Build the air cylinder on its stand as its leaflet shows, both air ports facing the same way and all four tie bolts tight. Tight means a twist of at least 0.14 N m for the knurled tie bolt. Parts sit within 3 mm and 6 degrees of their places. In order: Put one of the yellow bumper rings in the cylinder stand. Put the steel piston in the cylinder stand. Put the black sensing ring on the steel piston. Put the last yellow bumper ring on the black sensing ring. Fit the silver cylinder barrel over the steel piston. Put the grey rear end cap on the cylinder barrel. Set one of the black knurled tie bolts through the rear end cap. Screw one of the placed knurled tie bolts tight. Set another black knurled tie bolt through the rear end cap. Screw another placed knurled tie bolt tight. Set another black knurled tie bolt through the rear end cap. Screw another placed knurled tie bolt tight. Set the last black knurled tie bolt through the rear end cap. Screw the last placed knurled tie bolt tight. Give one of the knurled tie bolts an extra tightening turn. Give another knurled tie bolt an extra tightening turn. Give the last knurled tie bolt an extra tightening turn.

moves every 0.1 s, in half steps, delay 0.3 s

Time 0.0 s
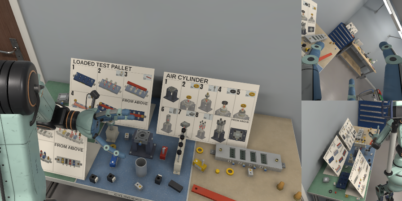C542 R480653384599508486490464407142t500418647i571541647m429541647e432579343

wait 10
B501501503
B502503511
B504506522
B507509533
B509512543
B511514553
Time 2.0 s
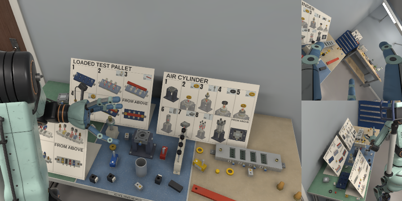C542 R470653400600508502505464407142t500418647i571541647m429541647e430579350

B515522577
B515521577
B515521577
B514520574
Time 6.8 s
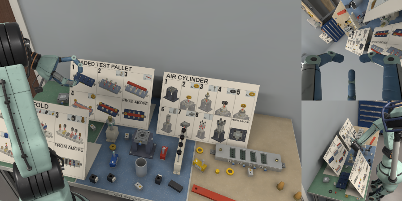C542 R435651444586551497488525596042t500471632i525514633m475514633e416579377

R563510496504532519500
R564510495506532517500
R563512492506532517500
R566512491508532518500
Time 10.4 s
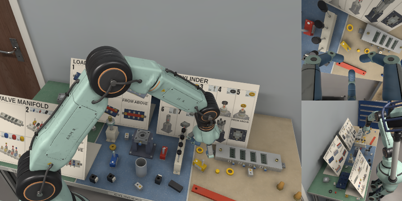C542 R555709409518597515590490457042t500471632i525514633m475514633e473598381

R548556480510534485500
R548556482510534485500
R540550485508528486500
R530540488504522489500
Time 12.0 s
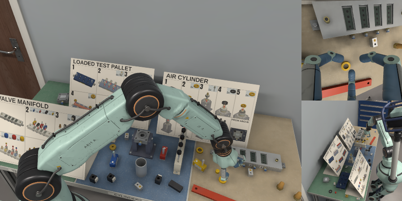C542 R580735403530595509558489420042t500471632i525514633m475514633e493620382

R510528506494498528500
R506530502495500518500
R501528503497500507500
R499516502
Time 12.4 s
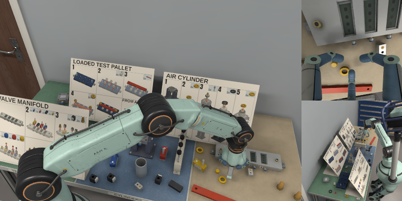C542 R583741405506600502561498421042t500471632i525514633m475514633e503639384

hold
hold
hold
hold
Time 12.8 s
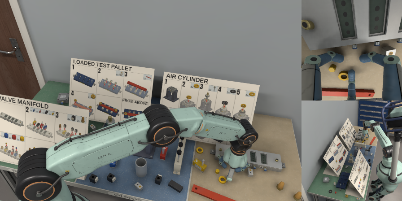C542 R583746405500600500561500421042t500471632i525514633m475514633e506650384

R498482499501498496500
R495464496503494493500
R485456490503486486500
R472458485503480480500
R465460480503478475500
R462464477504478474500
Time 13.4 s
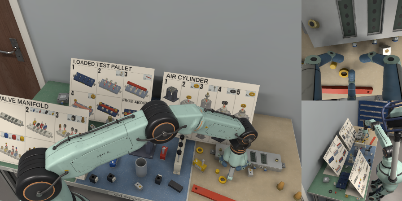C542 R583742405503600501563499422042t500471632i525514633m475514633e504644384

R460468476503478475500
R458470475500478477500
R458470475499480476500
R460472476499480476500
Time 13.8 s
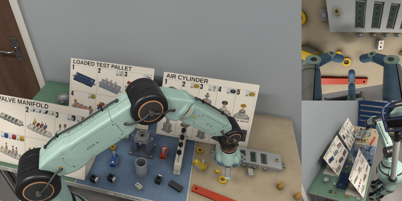C542 R577733401521598506573489433042t500471632i525514633m475514633e495622382

R469478482499484480500
R476486484498488484500
R486494491
R497498497499498497500
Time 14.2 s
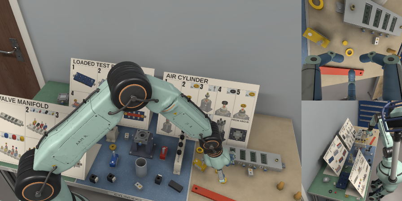C542 R568726396537592511579474445042t500471632i525514633m475514633e484607379

hold
R500502500
hold
R500502500499500502500
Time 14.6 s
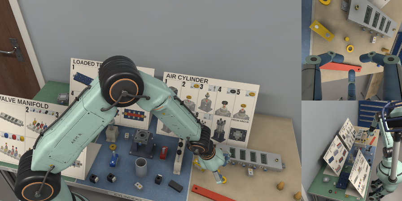C542 R566724393544589512580467450042t500471632i525514633m475514633e481603378

R507512503498500510500
R518524505497500518500
R526534506494500526500
R528540504490500531500
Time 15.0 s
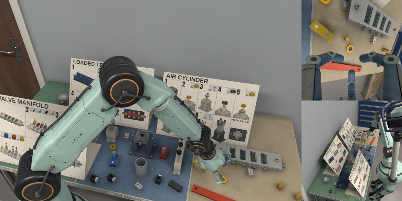C542 R566725394542590511581468450042t500471632i525514633m475514633e481603378

R528544506489500534500
R526546506492500533500
R520546503492500531500
R514542503494500528500
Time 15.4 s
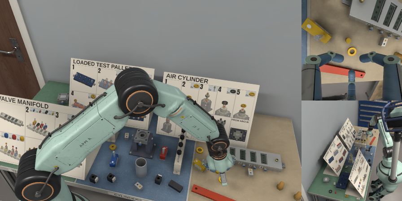C542 R570733395523597506586483451042t500471632i525514633m475514633e490613379

R506536502496500516500
R502530501498500506500
R500516500
hold
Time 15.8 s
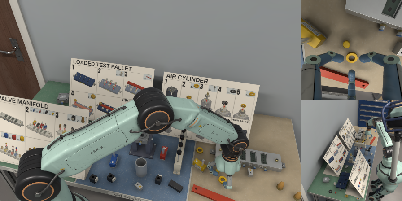C542 R574742396501600500588499452042t500471632i525514633m475514633e500631381

hold
R500500500
R501504503
R500508504
R501508503
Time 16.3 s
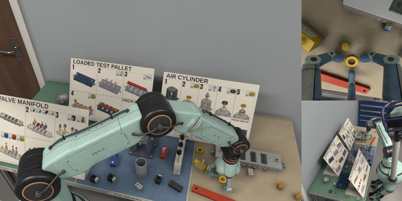C542 R574745395500600500588500452042t500471632i525514633m475514633e502635381

Rt500506500i496498500m504497500
R500502500i496498500
Ri496498500m504498500
Rt500503500i496498500m505498500
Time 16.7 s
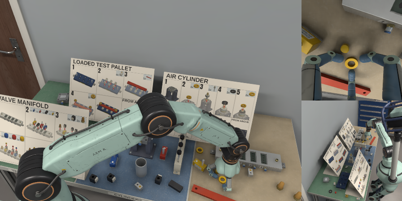C542 R574747396500600500588500452042t500471632i525514632m475514633e503636381

Rt500502500i496498500m504498500
Rt500503500i496498500m504498500
Rt500498500i496498500m500499500
Rt500500499i498499499m502498499
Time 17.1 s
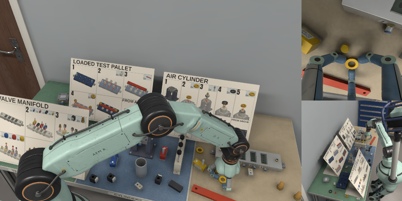C542 R574747396500600500588500452030t500477633i520512632m480512633e503636381

Rt500502498i496498497m505497497
Rt500505497i495497496m507496496
Ri496497497
Rt500505498i495497498
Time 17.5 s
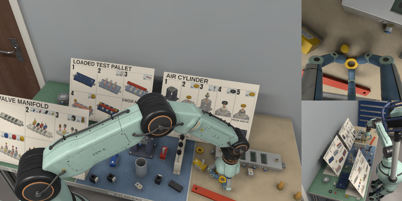C542 R574747396500600500588500452028t500477632i518511632m481511633e503636381

hold
Rm506496497
hold
R500496500
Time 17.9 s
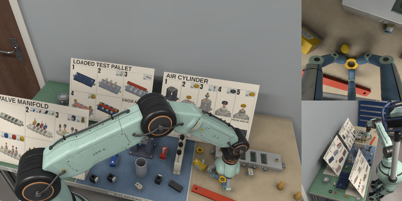C542 R574747396500600500588500452026t500478632i518510631m482511632e503636381

R499470502
R495440502
R485416507
R471404515
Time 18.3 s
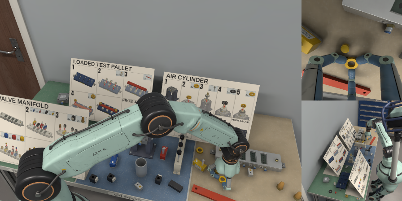C542 R574746396500600500588500452026t500478632i518510632m482511632e502636381

R455408523
R439418530
R428430537
R418440541
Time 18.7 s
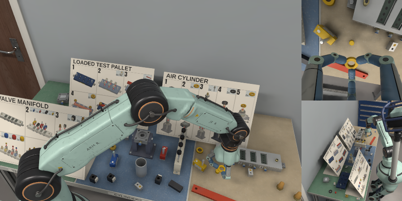C542 R569727398501600500588499452026t500478632i518510632m482511632e496624381

R412454546
R409462547
R409472547
R407478548m505495497
